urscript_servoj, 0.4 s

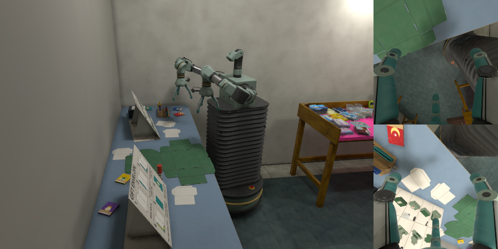R joints 114 32 -91 108 -106 116 127, 435 -127 246, 0 0 -100, 0 100 0, 142, tips 0 -82 147, 71 41 147, -71 41 147. L joints 113 53 -81 119 -114 135 -69, 379 246 272, 0 0 -100, 0 -100 0, 142, tips 0 82 147, 71 -41 147, -71 -41 147. Torso joints 255. Base. Camera 1052 1845 896, -29 -87 -40, -95 32 0
servoj([1.9857, 0.5658, -1.5934, 1.8810, -1.8541, 2.0282, 2.2206]) # right
rq_move(0) # right
set_thumb([0.000, -0.082, 0.147]) # right
set_index([0.071, 0.041, 0.147]) # right
set_middle([-0.071, 0.041, 0.147]) # right
servoj([1.9673, 0.9169, -1.4096, 2.0764, -1.9928, 2.3519, -1.2024]) # left
rq_move(0) # left
set_thumb([0.000, 0.082, 0.147]) # left
set_index([0.071, -0.041, 0.147]) # left
set_middle([-0.071, -0.041, 0.147]) # left
set_torso([0.255])
set_base([0.000, 0.000, 0.0000])

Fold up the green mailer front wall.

servoj([1.9856, 0.5652, -1.5941, 1.8796, -1.8542, 2.0284, 2.2196]) # right
servoj([1.9678, 0.9180, -1.4096, 2.0763, -1.9922, 2.3524, -1.2034]) # left
set_base([0.006, 0.112, -0.0424])
